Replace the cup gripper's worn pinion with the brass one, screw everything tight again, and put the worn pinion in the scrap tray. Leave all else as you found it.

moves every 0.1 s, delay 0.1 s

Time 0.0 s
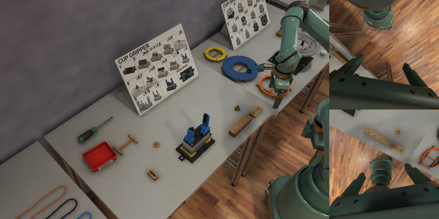C550 R614744468500600501508499600110e640684536 L625735396500600500491500400110e619698327

hold
B500501498
L501500500 B501505492
B503511484
B504516475
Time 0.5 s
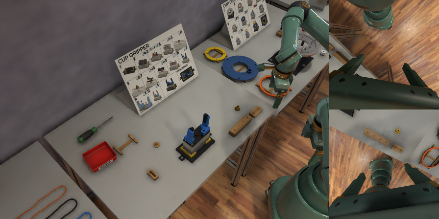C550 R615744468500600501510499599110e640684535 L625735396500600500489500401110e618698327

B505520467
R501499500 B507524461
R501499500 B508529454
B509533447
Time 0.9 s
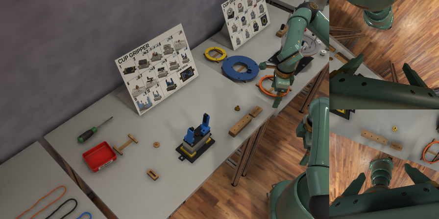C550 R616744468500600501521499598110e648684533 L618735396500600500479500402110e605698327

B511537440
B512541435
B512543431
B513545427
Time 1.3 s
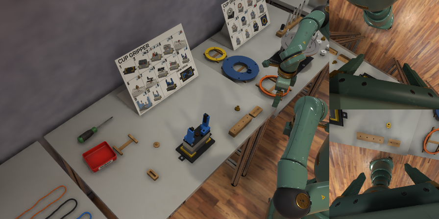C550 R619744469500600501539499592110e662684526 L607735397500600500461500408110e583698332

B515548423
B515549421
B515549421
B516551418
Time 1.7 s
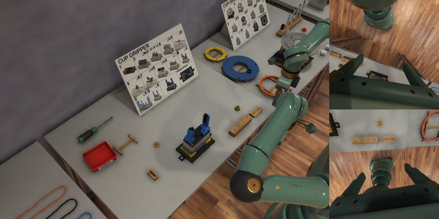C550 R622744468501600501560499580110e677684515 L594735402500600500440500420110e555698344

B515550420
B515549422
B515547423
B514546424
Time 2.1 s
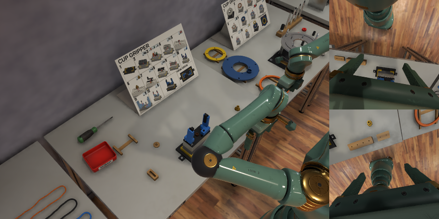C550 R625744467501600500578499563110e690684498 L581735410500600500422500438110e529698363

B513544429
B512542434
B511539437
B510535443
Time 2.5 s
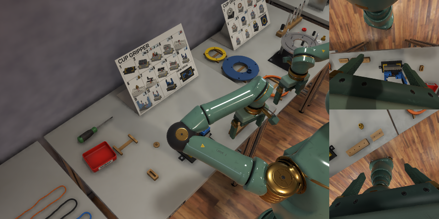C550 R628744466501600500590499545110e698684481 L572735419500600500410500456110e511698385

B509532450
B507527457
B506522464
B505518472
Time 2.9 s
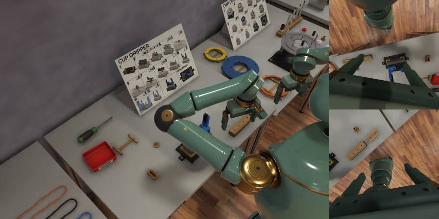C550 R629744464501600500595499531110e702684469 L567735426500600500405500470110e502698403

B503513480
B502508487
hold
L501499500
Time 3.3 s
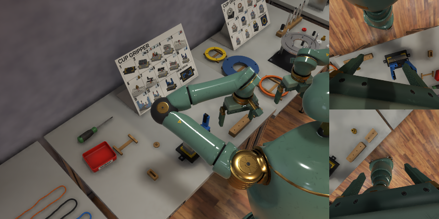C550 R630744464501600500597499525110e702684463 L566735429500600500403500475110e499698412

hold
hold
L499500500500499500460
R505499500500502500500 L498501501500494500460
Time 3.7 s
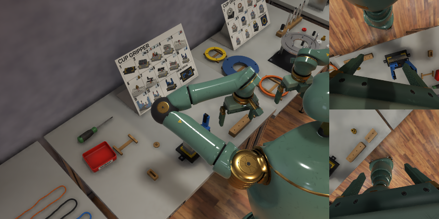C550 R630744464501600500597499526110e702684463 L566735429500600500403500475110e499698412

R512499500500505500500 L495502502500487500460
R522499500500510500500 L490502503500475500460
R530499500500513500500 L485503505500464500460
R537499500500516500500 L483504507500457500481
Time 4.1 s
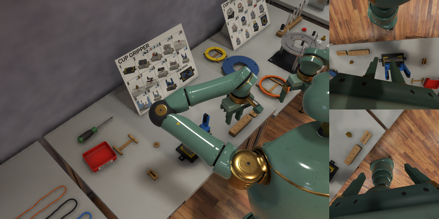C550 R637744464501600500599499515110e708685461 L563736431500600500415500448023e497700410

R542498501500518500500 L480506508500451500500
R544497501500518499500 L479506508500448501500
R543497500500518499500 L479505507500448501500e492513489
R542498500500518499500 L480505507500449500500e492515489
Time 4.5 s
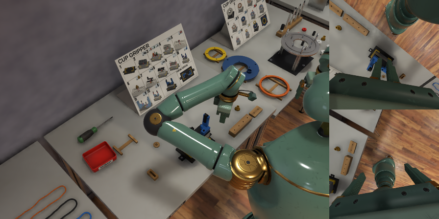C550 R655743465500600500599500488110e725689452 L554739434500600500474500404015e492704404

R542498500500518499500 L480506507500449500500e493513489
R542497500500518499500 L479506508500448501500
R541497499500518499500 L479505508500449501500
R539498499500517499500 L480505507500450501500
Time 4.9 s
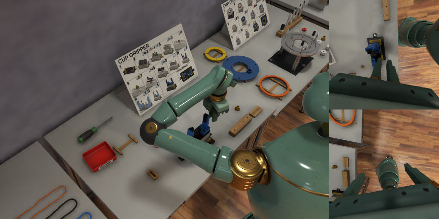C550 R673742465500600500592500461110e739696438 L545741437500600500551499414015e489710399

R535498500500515499500 L479505508500449501500
R524499500499510499500 L479505508500449501500
R515499500499507499500 L479505508500449500500
R507499500 L481505507501455500500e496500489
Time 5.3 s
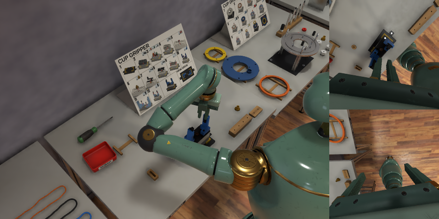C550 R686742464500600499583500444110e747704428 L536744441500600499597499476015e487714395

L483504506500461501500
L488503504500472501500
L494502502500483500500
L497501501500492500500
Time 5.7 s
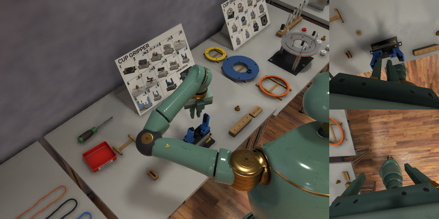C550 R687742464500600499582499442110e747705427 L530746444500600500596500528015e486715391

hold
hold
hold
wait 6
R501499499
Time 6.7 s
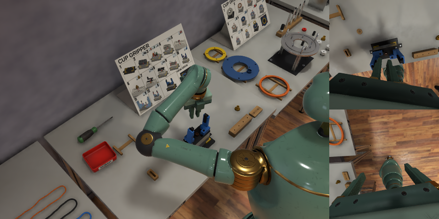C550 R687742464501600499582499442110e747705427 L529746444500600499595500532015e486715391

hold
hold
hold
L494501495
L489503492
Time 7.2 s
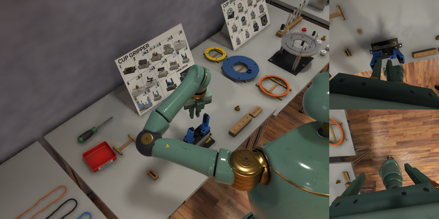C550 R688741464501600499582499442110e747705427 L529746444500600499595500532015e486715391

R500499499 L492508494
L497514498
L500522500
L501529500
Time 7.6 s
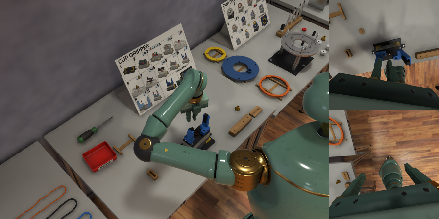C550 R688741464501600499582499442110e747705427 L526750442500600500595500532015e484717387

L501531499
L500529499
L500520500
L500511499
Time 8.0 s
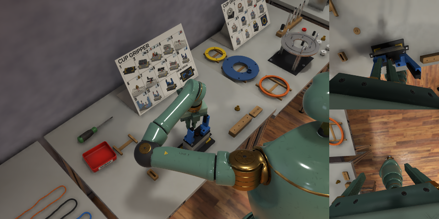C550 R688741464501600499582499442110e747705427 L526763442500600499595500532015e484723385

L500505499
hold
hold
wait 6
L500501498501522500500
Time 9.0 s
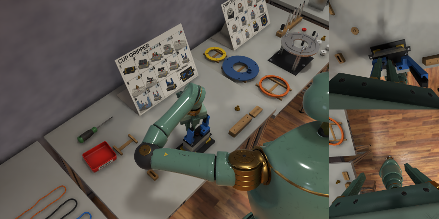C550 R688741464501600499582499442110e747705427 L526766442500600499595500532015e484724384

L501502497501545500500
L501503496500554501500
L500504497500554501500
L500504497500553500500
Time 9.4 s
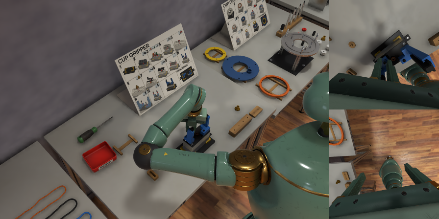C550 R688741464501600499582499442110e747705427 L526767441500600500597500477015e484722383

L501503496500549500500
L501503497500530500500
L500504498499507499486
L499504498499479499500
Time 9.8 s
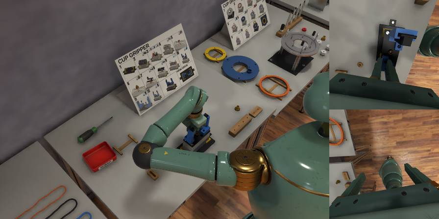C550 R688741464501600499582499442110e747705427 L526768440499600501562501421014e483720382

L499504499500456500500
L499504500500446500500
L499504500499445500500
L499504500499445500500
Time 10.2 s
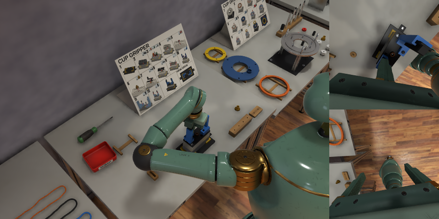C550 R688741464501600499582499442110e747705427 L526768439500600501593500464000e483722382

L500504500500448500500
L500503500500468500500
L500503500500492500515
L500503500500520500500
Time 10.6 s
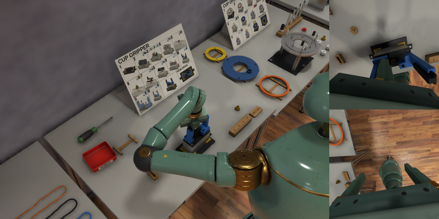C550 R688741464501600499582499442110e747705427 L526768439500600500595500530000e484724382

L501502500500543500500
L501502500500552500500
L500503499500553500500
L499503499500554500500
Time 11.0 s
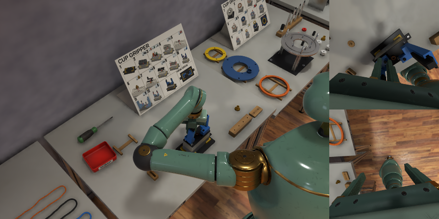C550 R688741464501600499582499442110e747705427 L526768440500600500598500478015e483722382

L499503499500551500500
L499504499499531500500
L499504499499506501485
L500504498500478500500
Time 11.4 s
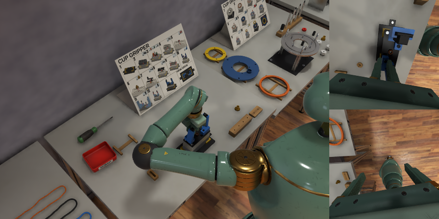C550 R688741464501600499582499442110e747705427 L526768440500600501562500421015e483720382

L500505499500456500500
L500504499499447500500
L500505499499445500500
L500505499500445500500
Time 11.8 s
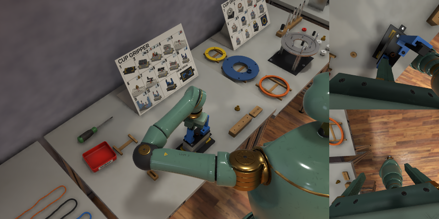C550 R688741464501600499582499442110e747705427 L526768439500600500593500464000e483722382

L500504499500448500500
L500504500499467500500
hold
L499505500500497500500
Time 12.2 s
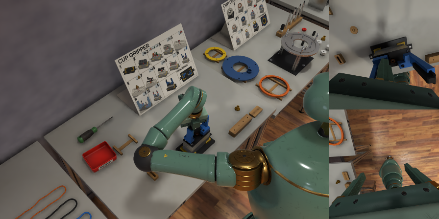C550 R688741464501600499582499442110e747705427 L527768439500600500595500530000e484724382

hold
hold
L499502500
L499501500500503500515
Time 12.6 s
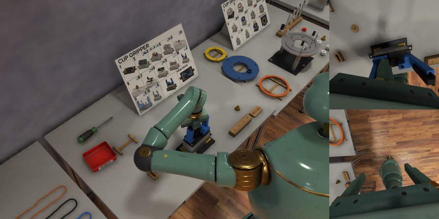C550 R688741464500600499582499442110e747705427 L527768439500600500595500532000e484724382

L500501500500522500500
L500501499500543500500
L500501499500552500500
L500502499500554500500
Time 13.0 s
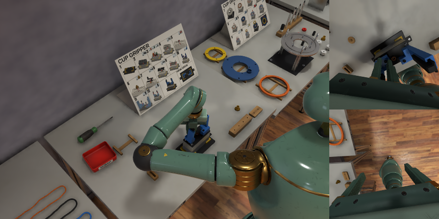C550 R688741464501600499582499442110e747705427 L526768439500600500599500488015e483723382

L500502499500554500500
L500503499500550500500
L500503499499530500500
L499504499499510500500
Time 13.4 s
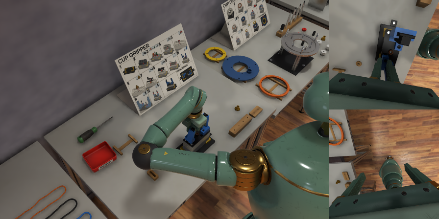C550 R688741464501600499582499442110e747705427 L526768440500600501564501423015e483720382

L499503500
hold
hold
hold
hold
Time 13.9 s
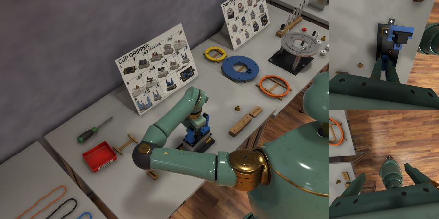C550 R688741464501600499582499442110e747705427 L526769440500600500561500421015e483720382

L501501500
L502502501
hold
L501502500500496500485
L501501500500477500500
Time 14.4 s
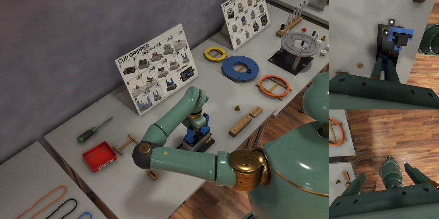C550 R688741464501600499582499442110e747705427 L526769440500600500562500421015e483720382

L501501500500457500500
L501502500500448500500
L501502500500445500500
L500502500500445500500
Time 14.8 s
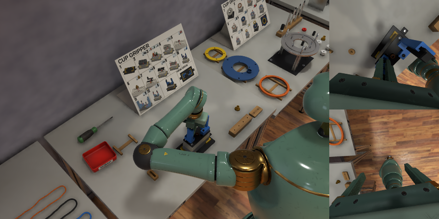C550 R688741464501600499582499442110e747705427 L527769440499600500597501474008e484722383

L500502500500450499500
L500502500500469500500
L500501500500492500514
L500501500500521500507
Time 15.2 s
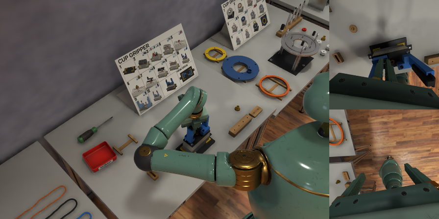C550 R688741464501600499582499442110e747705427 L527769440500600500595500531008e484725383

L500501500500544500500
L500500500500552500500
L500501500501554500500
L500501500500553500500
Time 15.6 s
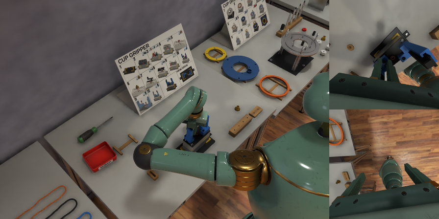C550 R688741464501600499582499442110e747705427 L527769440500600500595500468015e484722383

L500501500500550500500
L500502500500530500500
L500501499500507500485
L500501499500479500500
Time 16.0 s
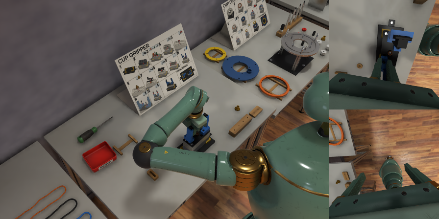C550 R688741464501600499582499442110e747705427 L527769440499600500562501421015e483720383

L500502499500456499500
L500502500500446499500
L500502499499444500500
L500502499499445500500
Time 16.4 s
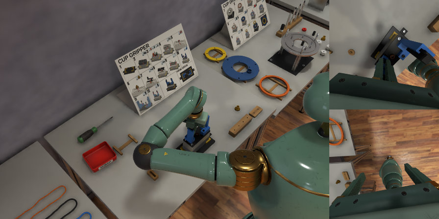C550 R688741464501600499582499442110e747705427 L527769440500600500597500474008e484722383

L500502499500449500500
L500501499500468500500
L500501499500492500514
L499501500500520500507
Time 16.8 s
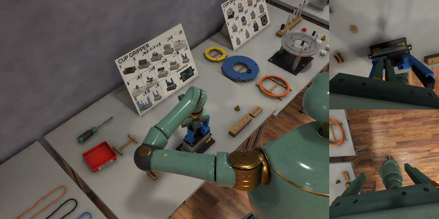C550 R688741464501600499582499442110e747705427 L527769440500600500595500531008e484725383

L499501500500543500500
L500500499500553500500
L500501499500554500500
L500501500500554500500
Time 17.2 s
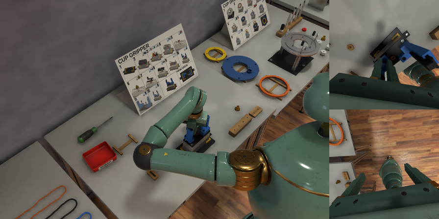C550 R688741464501600499582499442110e747705427 L527769440500600500594500467015e484722383

L500501500500549500500
L500501500500531500500
L500501500500507500485
L500502499500478500500
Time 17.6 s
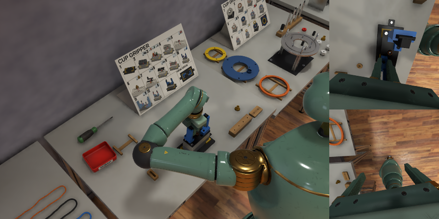C550 R688741464501600499582499442110e747705427 L527769440500600500562500421015e483720383

L500502499500456500500
L500502499500447500500
L500502500500444500500
L500502499500445500500
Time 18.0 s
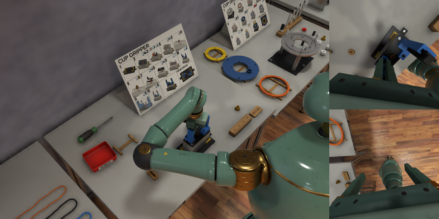C550 R688741464501600499582499442110e747705427 L527769440500600500596500473008e483722383

L500502499500448500500
L500502499499468500500
L500502499499489500500
L500502500500497500500
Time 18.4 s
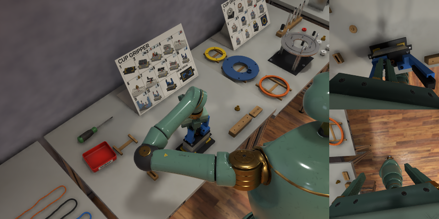C550 R688741464501600499582499442110e747705427 L527769440500600500595500531008e484724383

hold
hold
L500501499500522500514
L499501499500545500507
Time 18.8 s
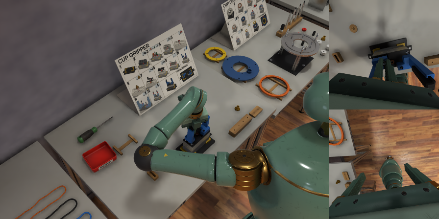C550 R688741464501600499582499442110e747705427 L527769440500600500596500527008e484725383

L499500500500553500500
L500501500500554500500
L500501500500553500500
L500502500500550500500
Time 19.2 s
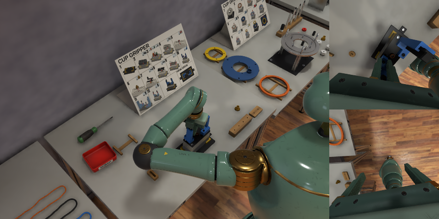C550 R688741464501600499582499442110e747705427 L527769440500600500586500449015e483721383

L500502500500530500500
L499502500500506500485
L499502500500479500500
L500502499500456500500
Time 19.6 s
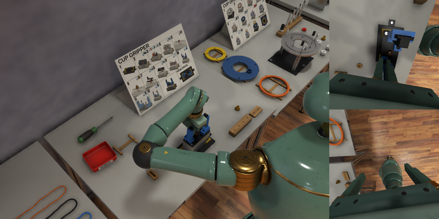C550 R688741464501600499582499442110e747705427 L527769440500600501566501425008e483720383

L500502499500446500500
L500502499500445499500
L500502499500445499500
L501501499499448500500
